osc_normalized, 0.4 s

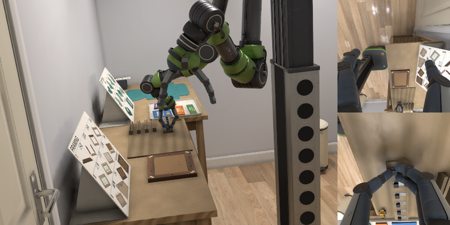R 393 -373 840, -3 0 -100, 100 0 -3, 5, tips 0 -11 145, 12 11 146, -12 10 146. L 358 496 1192, 2 2 -100, 99 -14 2, 126, tips 0 75 145, 12 -74 147, -12 -74 147. Base. Camera 447 1669 1502, -3 -96 -28, -99 6 -11

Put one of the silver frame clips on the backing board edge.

[0.000, 0.003, 0.083, 0.000, 0.000, 0.000, 1.00, 0.000, 0.000, 0.000, 0.000, 0.000, 0.000, 0.000, 0.000, 0.000, 0.000, 0.000, 0.000, 0.000, 0.000, 0.000, -1.00, 0.000, 0.000, 0.000, 0.000, 0.000, 0.000, 0.000, 0.000, 0.000, 0.000, 0.000, 0.000]
